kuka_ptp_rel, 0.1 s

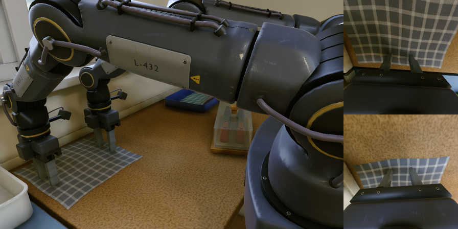R joints -28 86 -39 45 23 61 106, 632 -22 17, 0 0 -100, -99 14 0, 46. L joints 1 76 2 45 -25 61 -85, 658 173 16, 0 0 -100, -99 14 0, 46. Torso joints 566. Base. Camera 107 495 397, 44 -82 -37, -89 -46 -4

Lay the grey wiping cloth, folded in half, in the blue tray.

R: PTP_REL {A1 0.16, A2 0.34, A3 0.03, A4 -0.43, A5 0.00, A6 0.04, A7 0.11}
L: PTP_REL {A1 0.05, A2 0.38, A3 0.01, A4 -0.42, A5 0.00, A6 0.04, A7 -0.07}
